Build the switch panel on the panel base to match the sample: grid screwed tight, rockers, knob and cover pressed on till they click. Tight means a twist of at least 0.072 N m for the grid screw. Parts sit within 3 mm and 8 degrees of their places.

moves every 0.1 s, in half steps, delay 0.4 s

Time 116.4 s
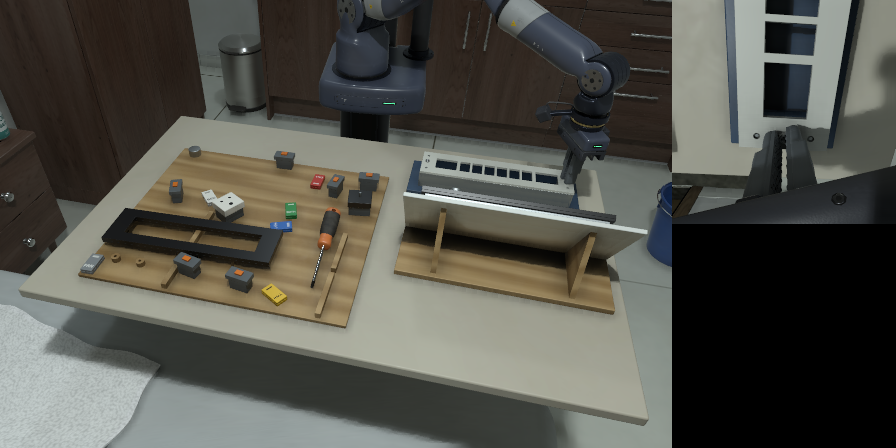C540 R621665481500600500502500600008e571577543

hold
hold
R499496502500498500514
R499496502500498500506
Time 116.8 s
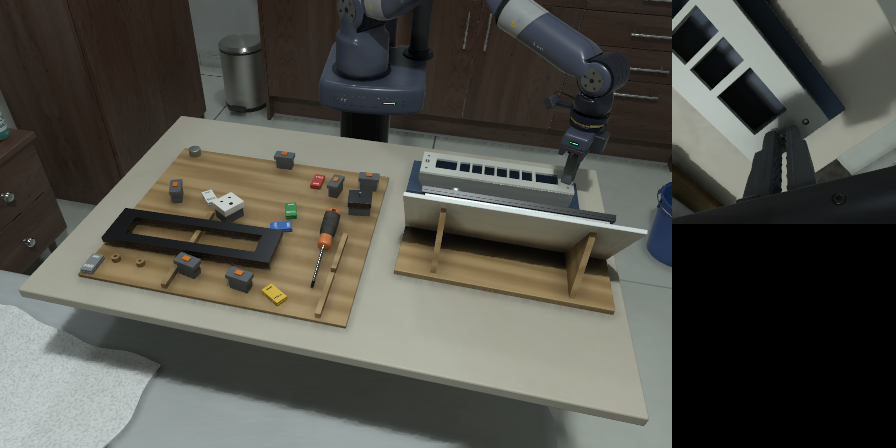C540 R621665481500600500562500578008e571577543

hold
hold
R497500501500492500500
R497500501500450500500
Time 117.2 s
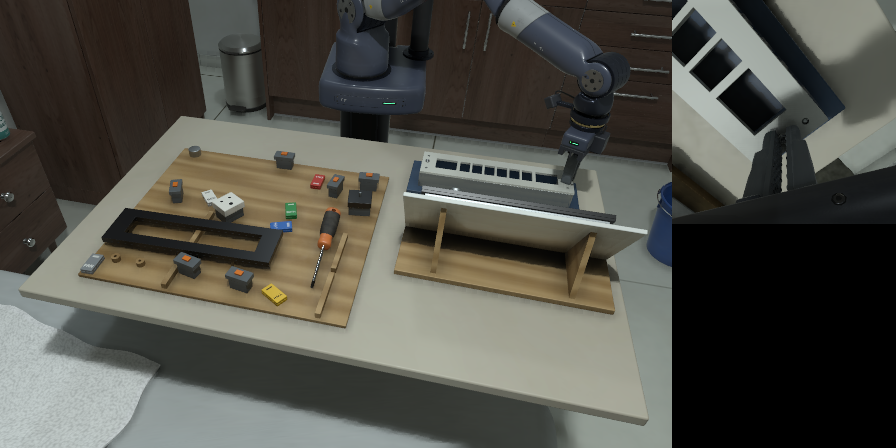C540 R621665481500600500562500578014e571578543

R497498501498406499500
R499498504498386499500
R499498504500380500500
R499498502500378500500
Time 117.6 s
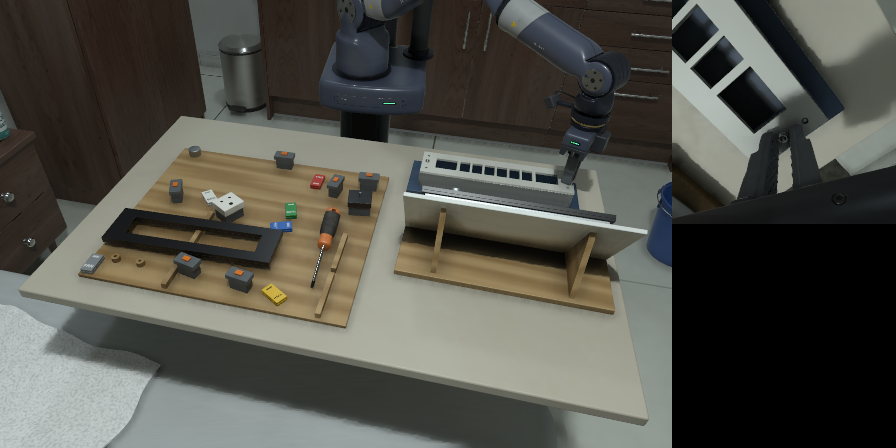C540 R621665481500600500556500583014e571578543

R497498501500380500500
R497498501500380500500
R497498501500378500500
R499498502500380500500
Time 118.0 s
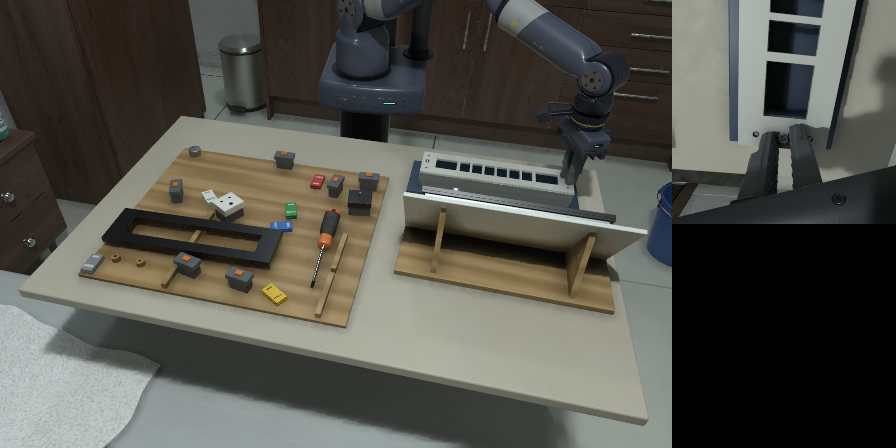C540 R621665481500600500464500593014e571577543

R499496502500380500500
R499498502500380500500
R497498501498378499500
R497498501498378499500
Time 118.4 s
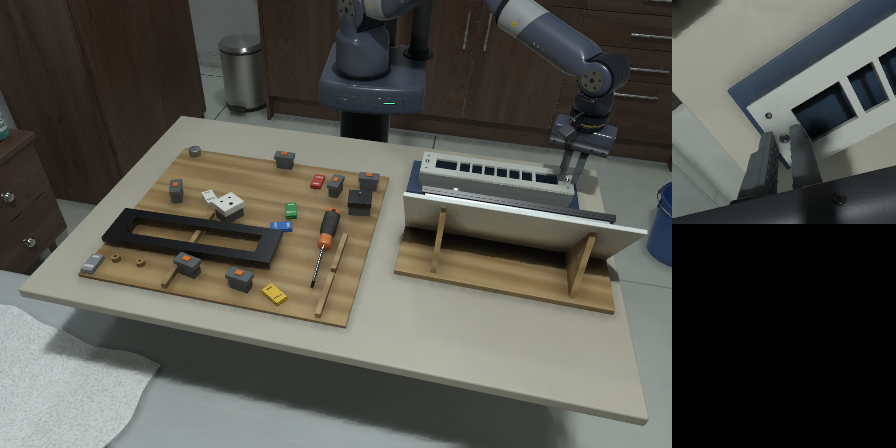C540 R621665481500600500409500541014e571577543

R497496501500380500500
R499498502500382500500
R499498502500380500500
R499498504498378499500
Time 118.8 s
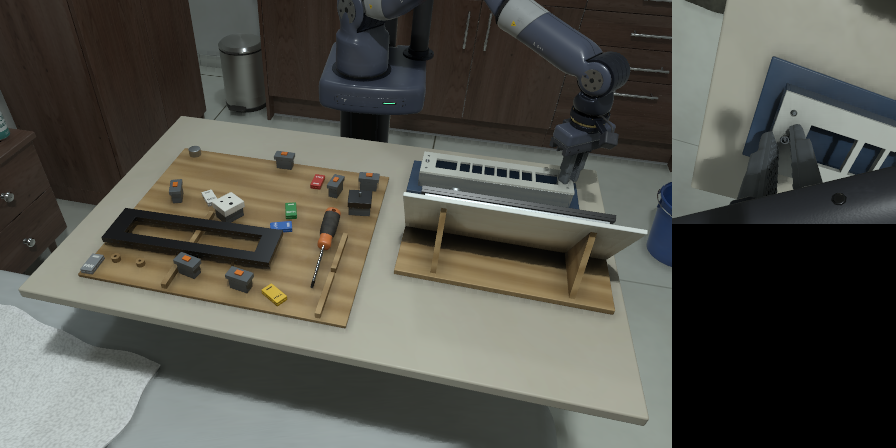C540 R621665481500600500417500444014e571577543

R497498501498378499500
R497498501498378499500
R499498502499380502500
R499498502499380502500
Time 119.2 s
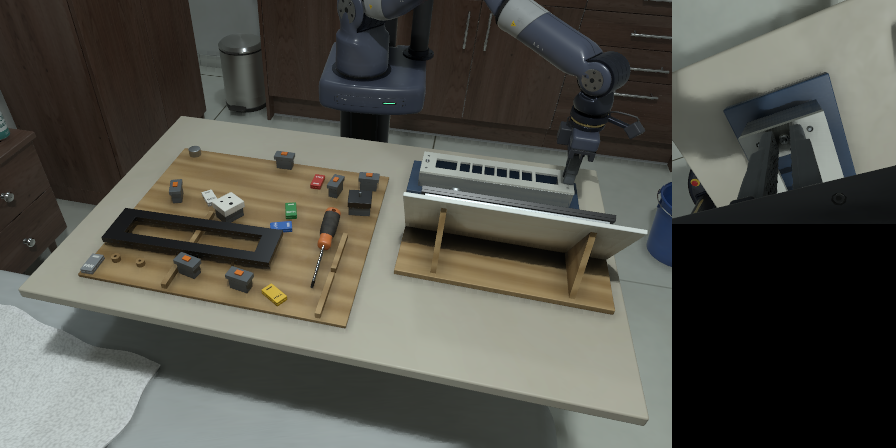C540 R621665481500600501480501402014e571578542

R499498502500378500500
R497498501498380499500
R497498501498380499500
R499498502500380500500
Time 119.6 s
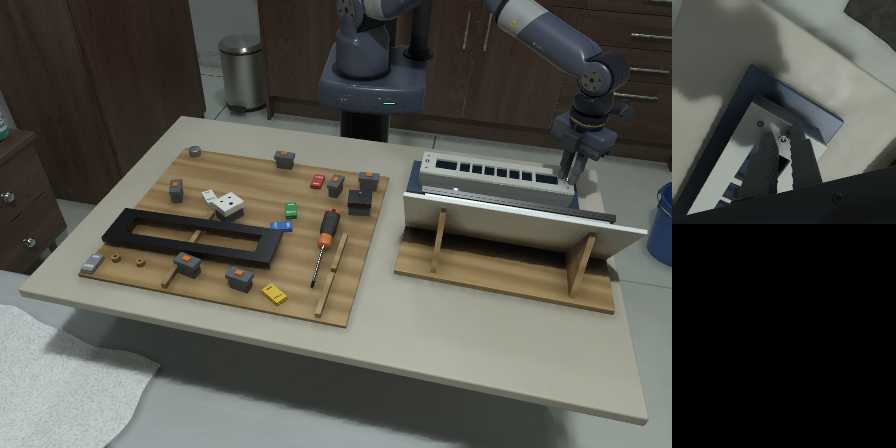C540 R621665481500600500565500424014e571577543

R499498502500386500500
R499498502500430500500
R497496503500474500500
hold
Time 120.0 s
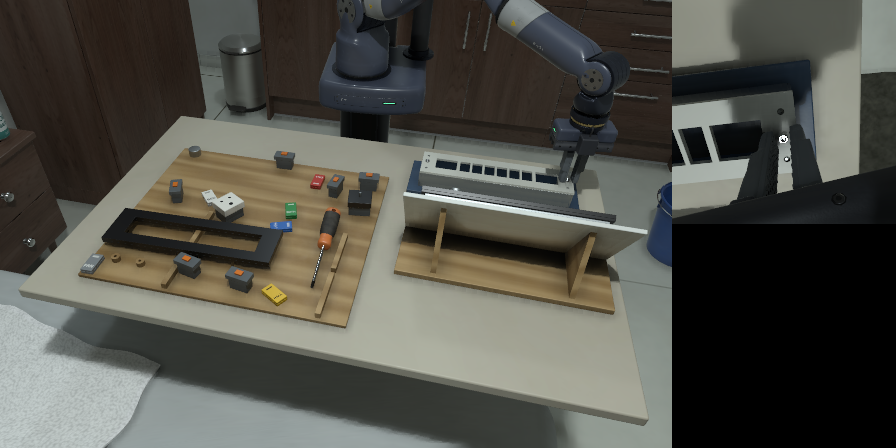C540 R621665481500600500600500503014e571577543

hold
R499498502498502499486
hold
R499498502500500500500
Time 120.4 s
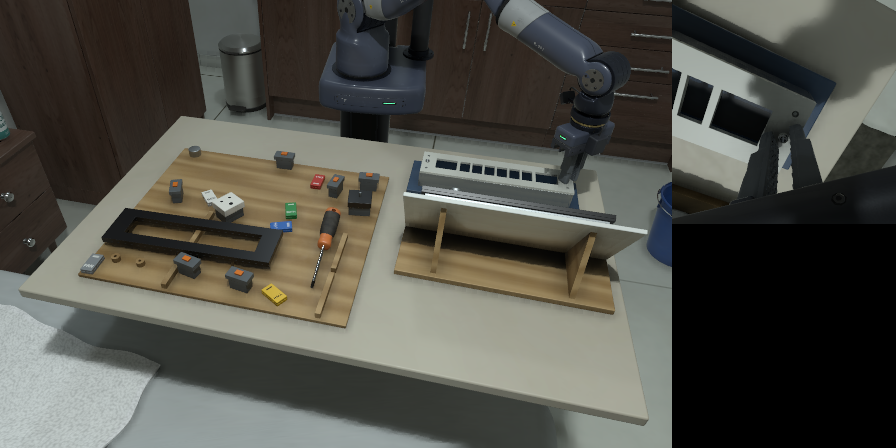C540 R621664481500600501589500545014e571577543

hold
R499498502501508498500
R499498502501550498500
R499498502500594500500
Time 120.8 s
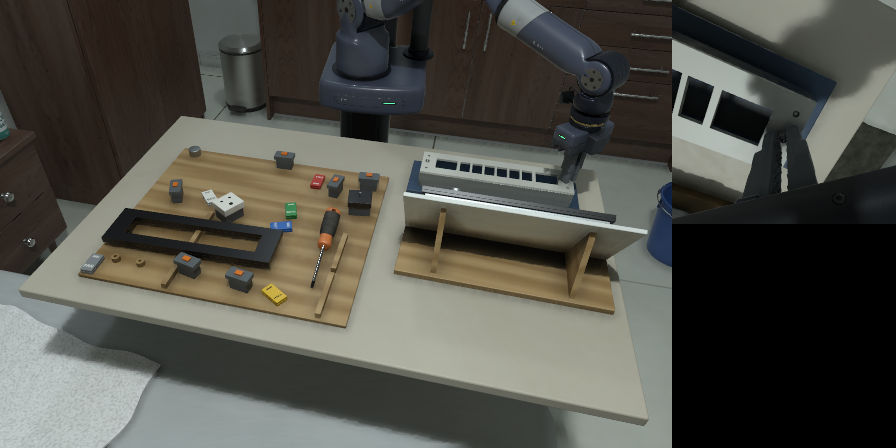C540 R621664481500600500590500544008e571577543

R499498502500616500500
R499498502500618500500
R499498502500620500500
R499498502500622500500
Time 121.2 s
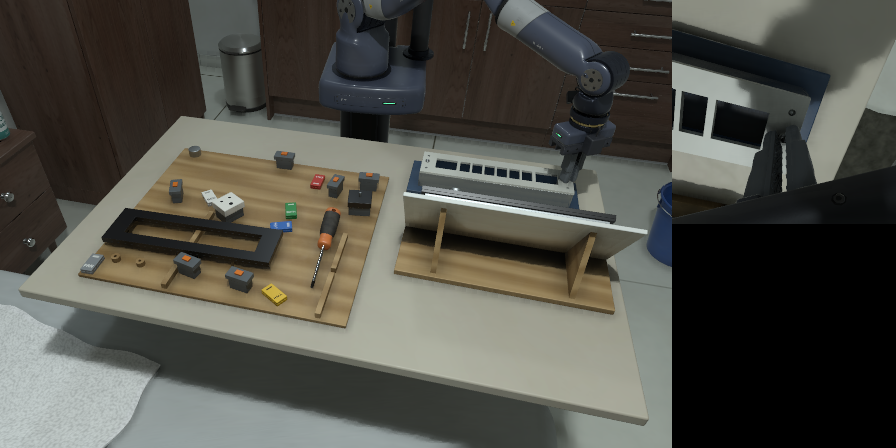C540 R621664481500600500598500520007e571577543

R499498502501620498500
R499498502501620498500
R499498502500622500500
R499498502500622500500
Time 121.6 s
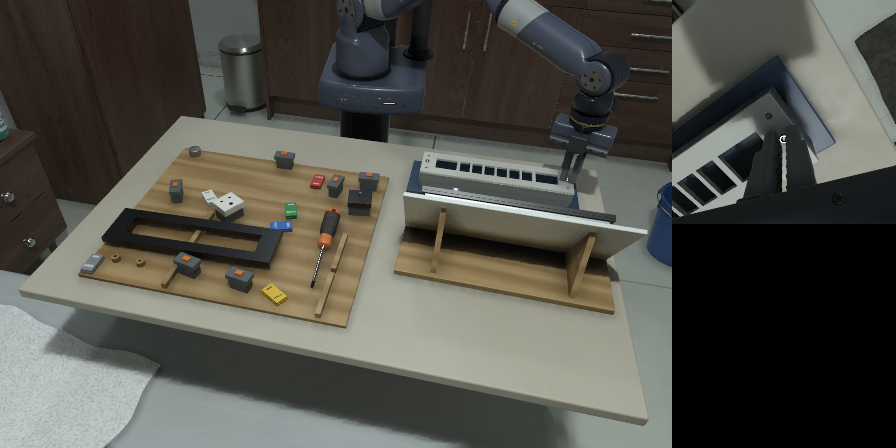C540 R621664481500600500577500437007e571577543

R499498502501620498500
R499498502501618498500
R499498502501620498500
R499498502501622498500
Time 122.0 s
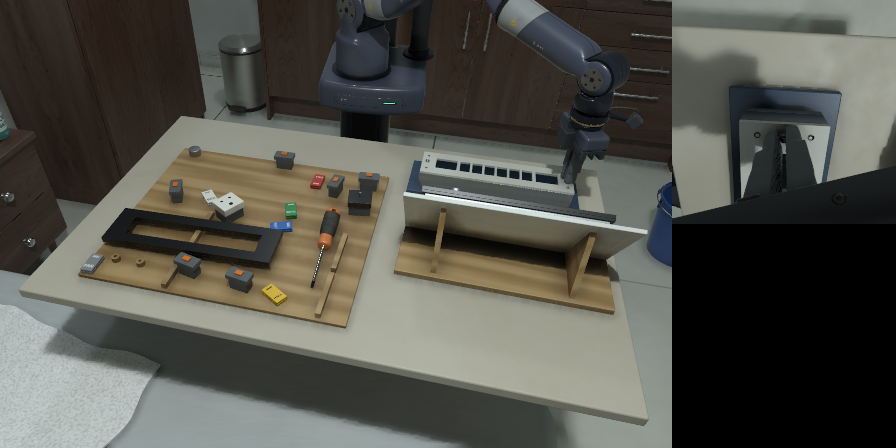C540 R621665481500600500498500400007e571577543

R499498502501622498500
R499498502503620499500
R499498502502620501500
R499498502500622500500
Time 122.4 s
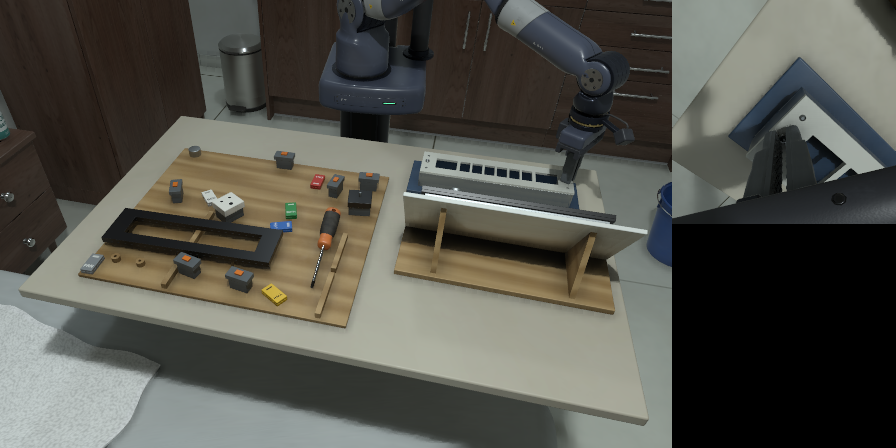C540 R621665481500600500415500448007e571577543

R499498502498620499500
R499498502501620498500
R499498502501620498500
R499498502500620500500
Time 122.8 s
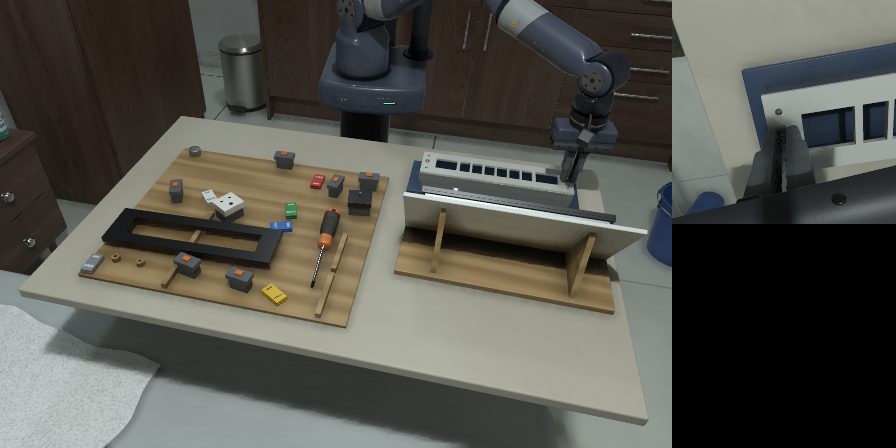C540 R621665481500600501403500524007e571578542

R499498502500620500500
R499498502500620500500
R499498502500620500500
R499498502500612500500
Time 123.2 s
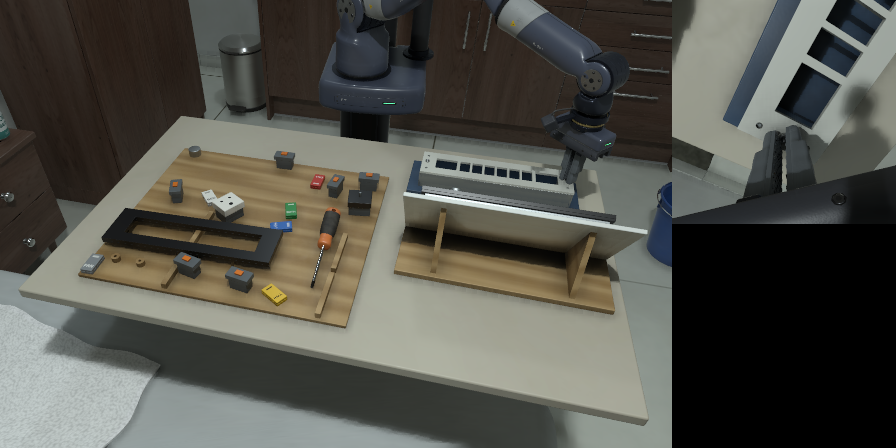C540 R621665481500600501459500591007e571577543

R499498502500572500500
hold
hold
hold
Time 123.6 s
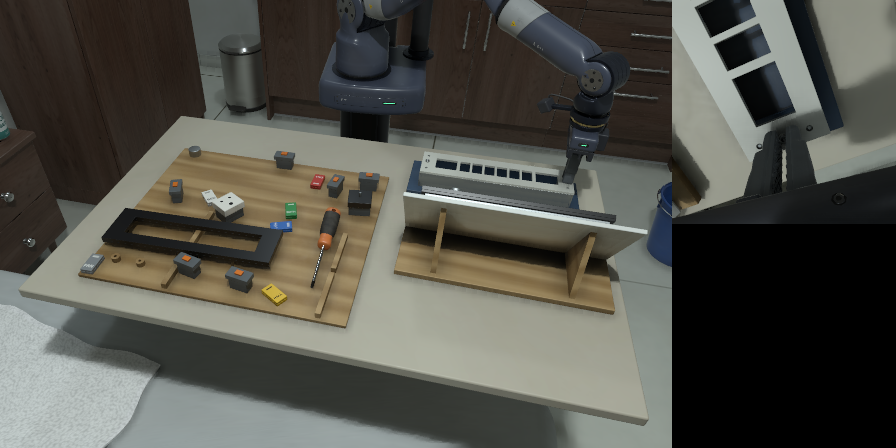C540 R621665481500600500544500590007e571577543

R499498502498500499514
R499498502499500497507
hold
R497498501500500500500
R497498501500474500500
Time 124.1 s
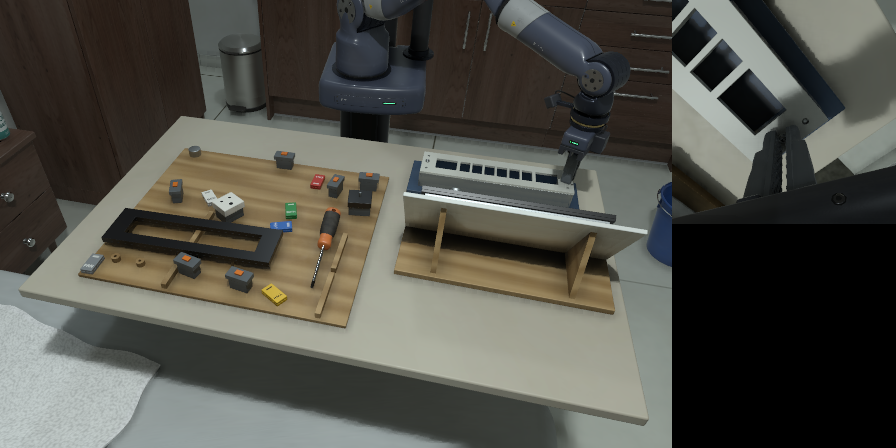C540 R621665481500600500562500578007e571578543

R499498502500428500500
R497498501500396500500
R499498502500388500500
R497498501498384499500
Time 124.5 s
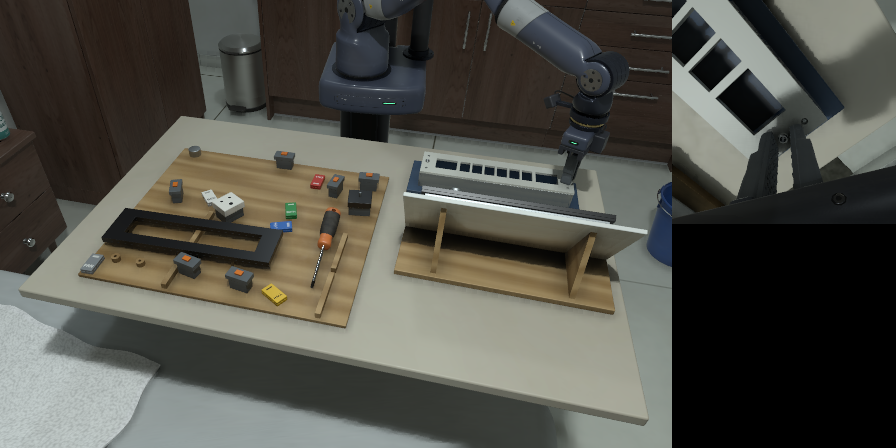C540 R621665481500600500562500578014e571577543

R499498502498384499500
R499498502500384500500
R499498502500384500500
R497498501498386499500
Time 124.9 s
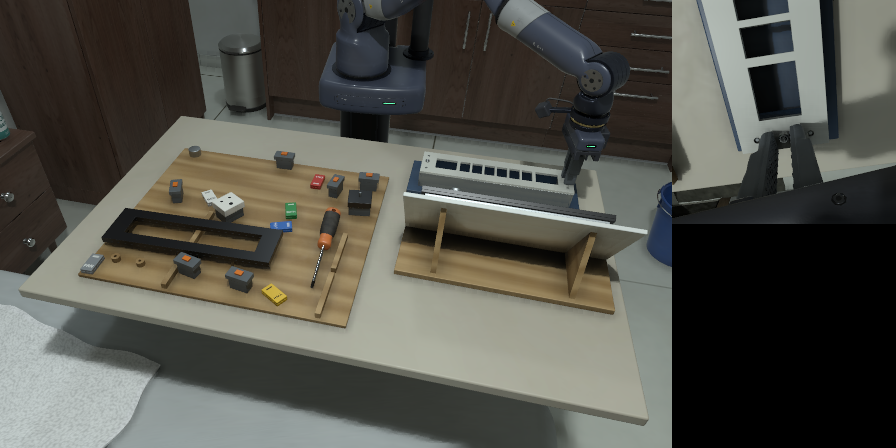C540 R621665481500600501501499600014e571578542

R497496501498386499500
R497498501499384502500
R499498502499384502500
R499498502500386500500
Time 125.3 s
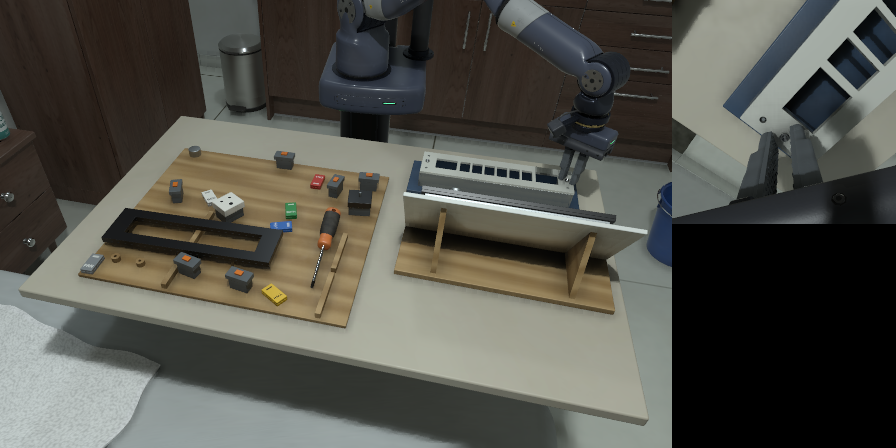C540 R621665481500600501424500565014e571578543

R499498502500384500500
R497498501500384500500
R499498504500384500500
R497498501500386500500
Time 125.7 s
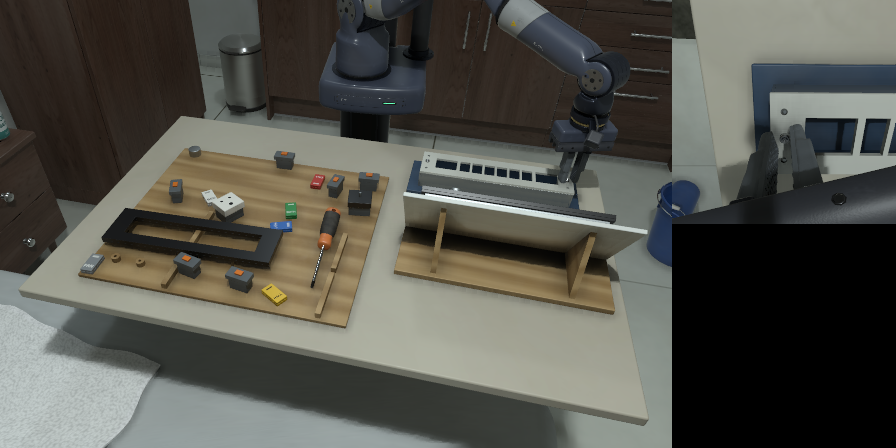C540 R621665481500600500401500485014e571578543

R499498502498384499500
R497498501498384499500
R499496502500384500500
R499498502500384500500
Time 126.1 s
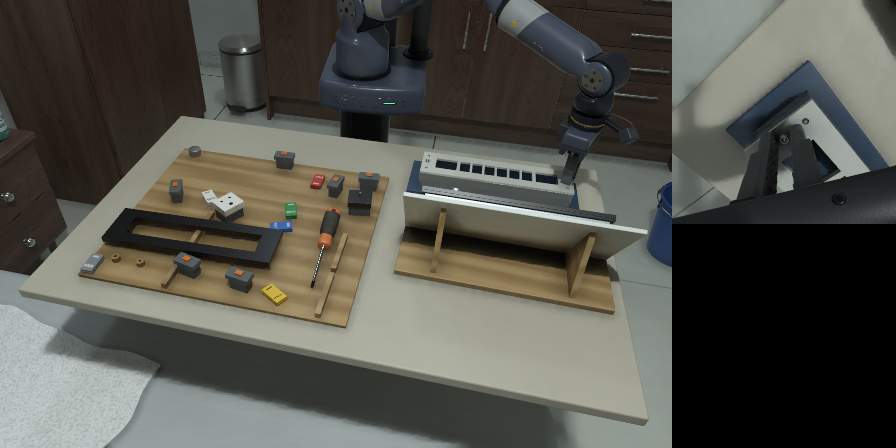C540 R621665481500600501457501410014e571578543

R499498502500384500500
R497498503498384499500
R497498501498384499500
R497498501498410499500
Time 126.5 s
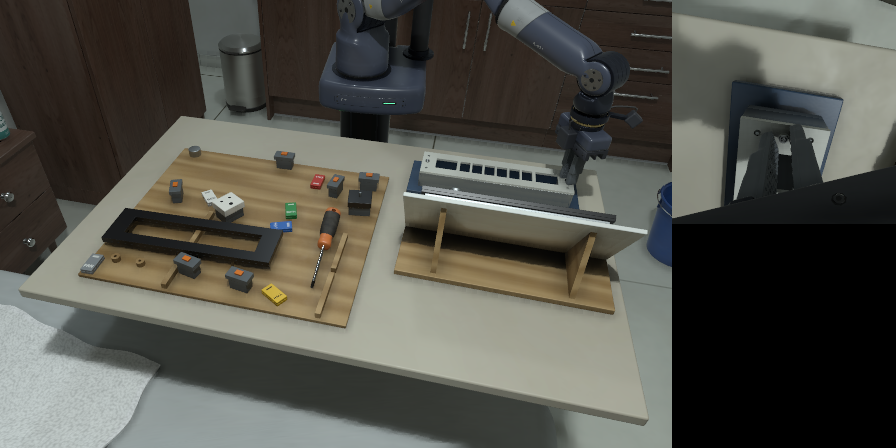C540 R621664481500600500530500405014e571577543

R499498502500456500500
hold
hold
hold
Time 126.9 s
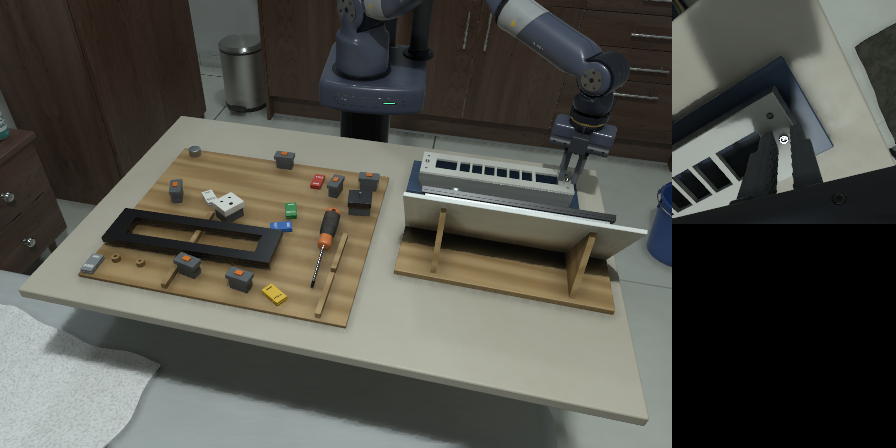C540 R621664481500600500592500462014e571577543

R497498501500500500486
hold
hold
hold
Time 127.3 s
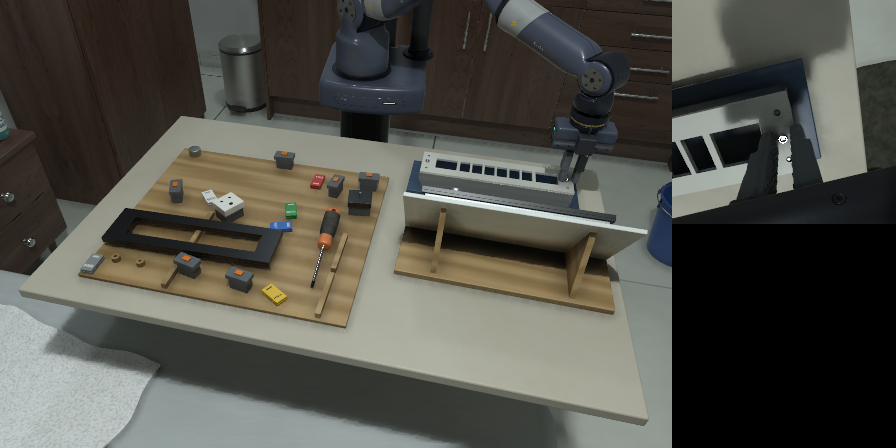C540 R621664481500600501598500480014e571577543

R499498502498526499500
R499498502500572500500
R499498502500604500500
R499498502500614500500
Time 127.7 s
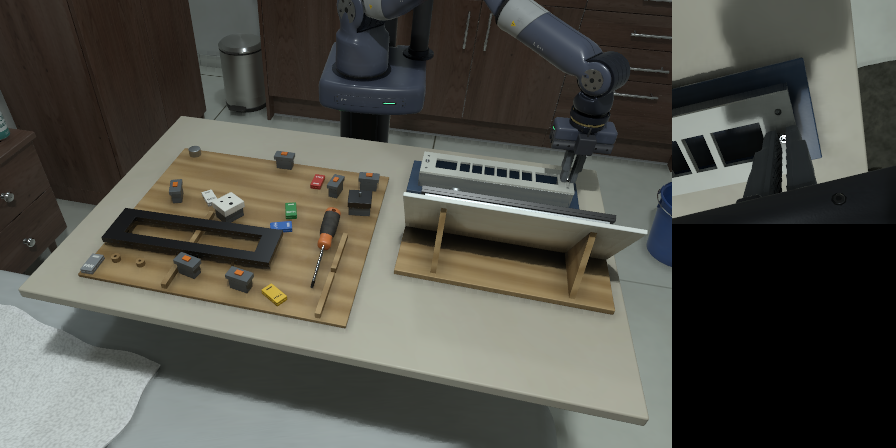C540 R621665481500600501598500480008e571578542

R499498502500614500500
R499498502501616498500
R499498502501618498500
R499498502500616500500
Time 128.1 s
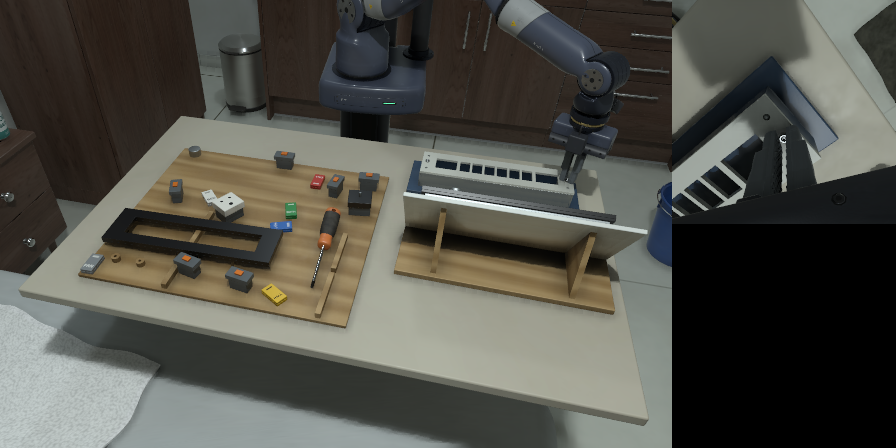C540 R621665481500600500564500424008e571577543

R499498502500616500500
R499498502500616500500
R499498502501618498500
R499498502501616498500
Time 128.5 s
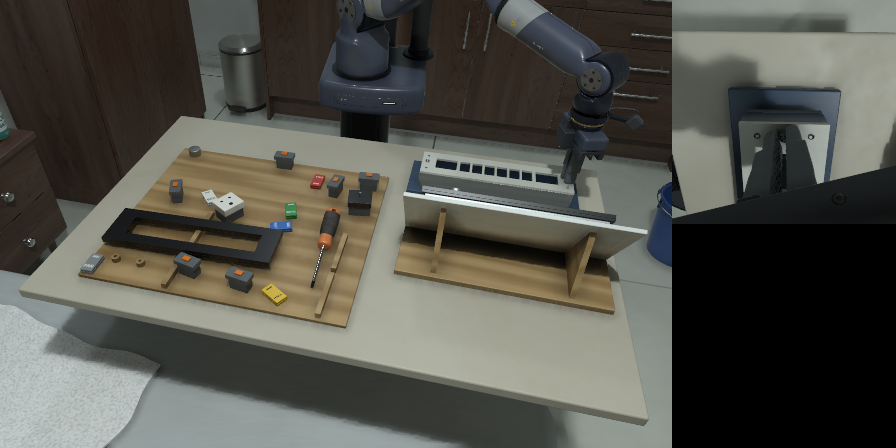C540 R621665481500600500494500400008e571577543

R499498502501614498500
R499498502500616500500
R499498502500616500500
R499498502501616498500
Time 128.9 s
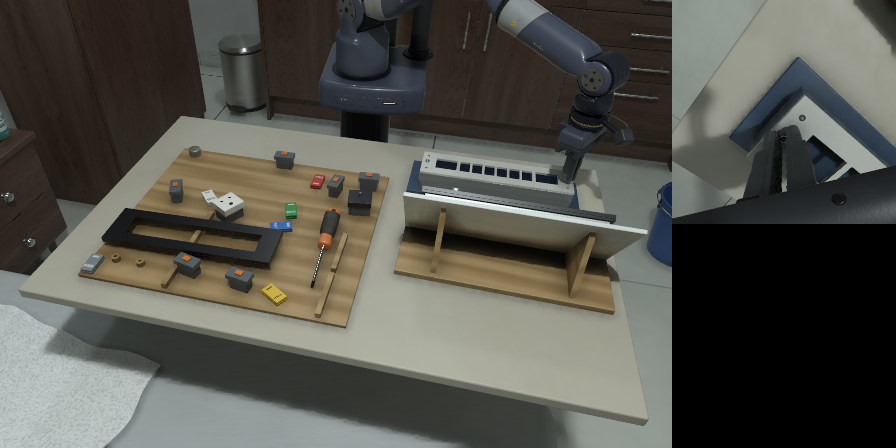C540 R621665481500600500420500439008e571577543

R499498502501616498500
R499498502500618500500
R499498502500616500500
R499498502500616500500
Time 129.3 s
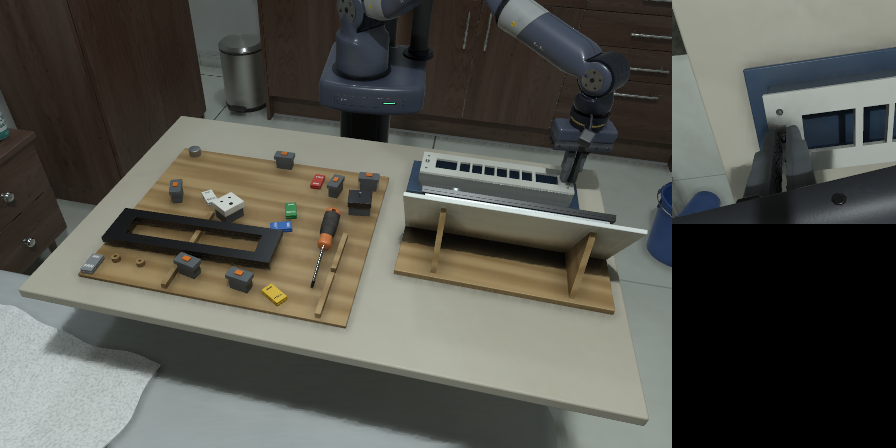C540 R621665481500600500405500530008e571577543

R499498502500616500500
R499498502500618500500
R499498502499616497500
R499498502501616498500
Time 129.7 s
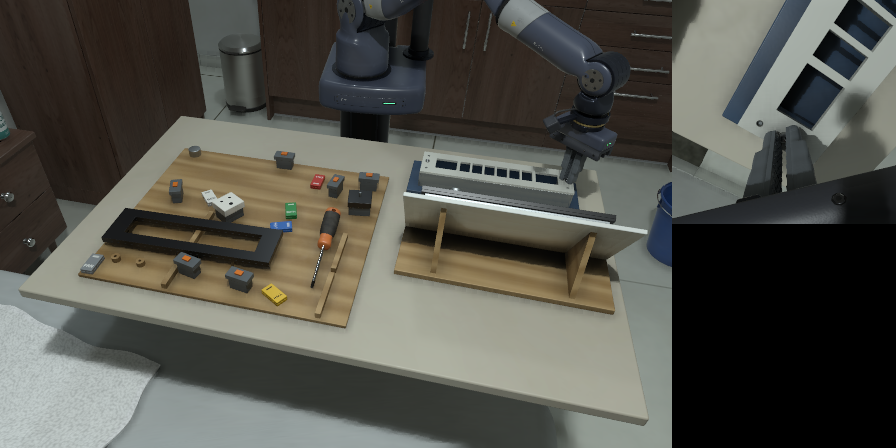C540 R621665481500600500452500588008e571578543

R499498502500590500500
R499498502500546500500
hold
hold
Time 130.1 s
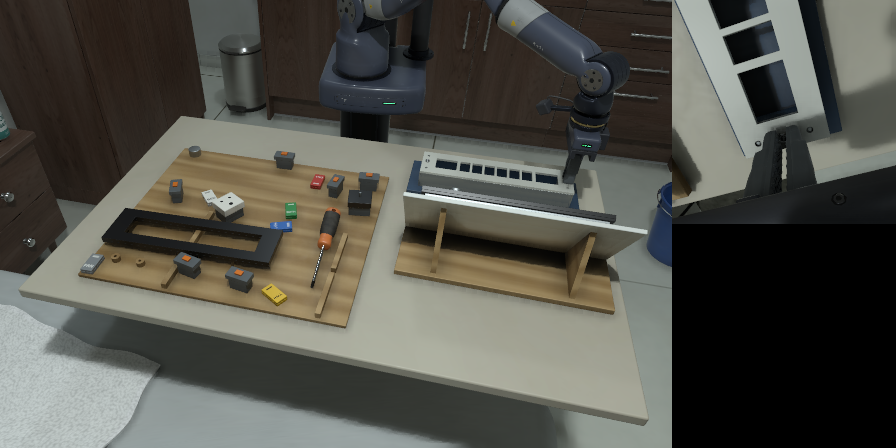C540 R621665481501600500545499589008e571577543

R499498504500500500514
R499498504500500500511
hold
hold
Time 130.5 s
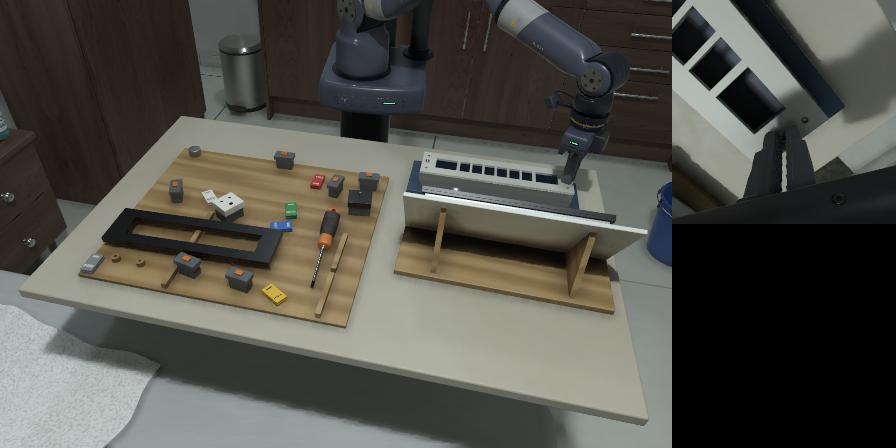C540 R621665481501600500562500578008e571577543

hold
R497498501
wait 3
R497464501500498500500
R490432503500496500538
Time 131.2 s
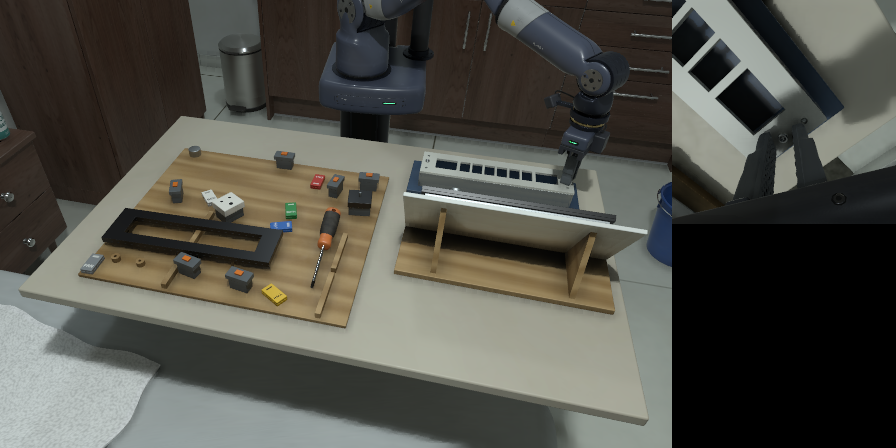C540 R621665481501600500562500578019e571577543

R461422506500490500500
R427436510500484500500
R400460512500482500500
R388488516500482500500
R382502515499484502500
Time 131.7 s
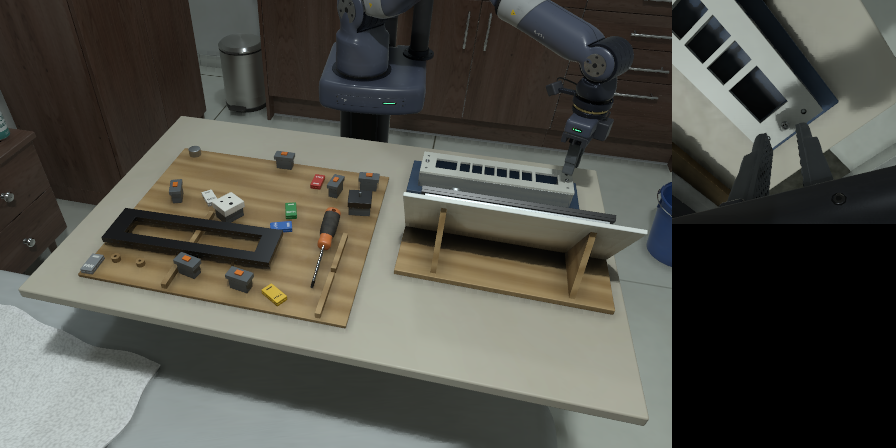C540 R618654481500600500559500580034e567570545

R380502515499484502500
R382500509500484500500
R383500503500484500500
R380502498499484502500
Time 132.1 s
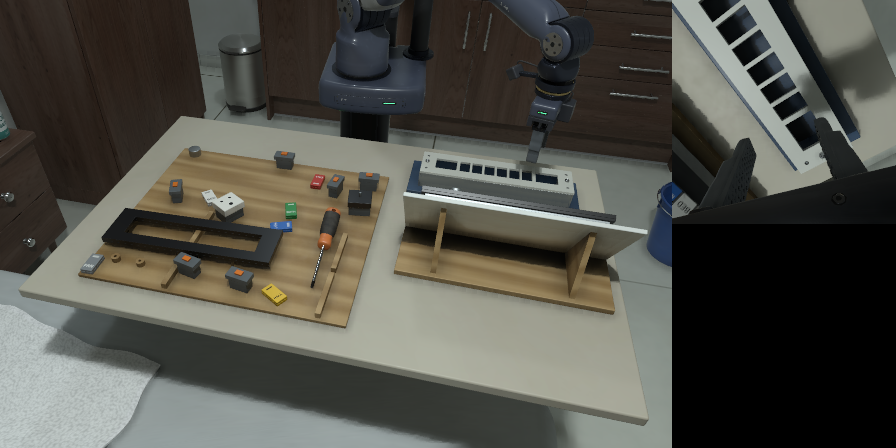C540 R598650484501600500550500587057e558558548

R380502493501484503500
R383502486502484501500
R381500479500484500500
R384502473499486502500
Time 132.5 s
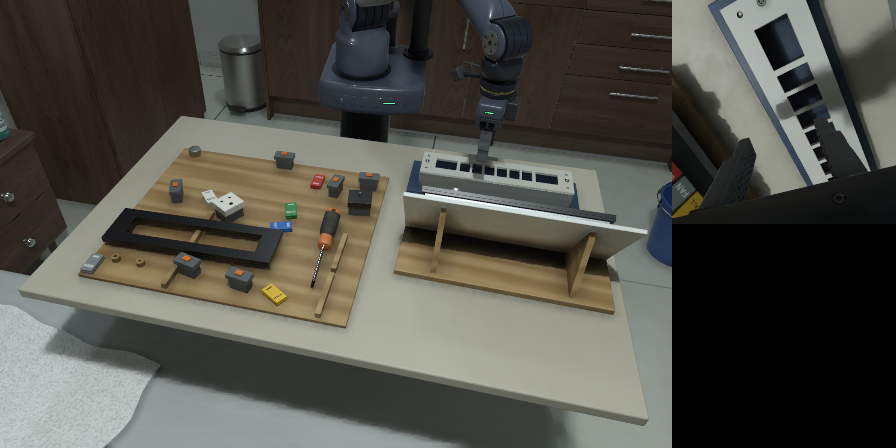C540 R569651485501600499537500593057e541548551

R385502469499486502500
R387502466500484500500
R389504465500484500500
R396510465499486502500
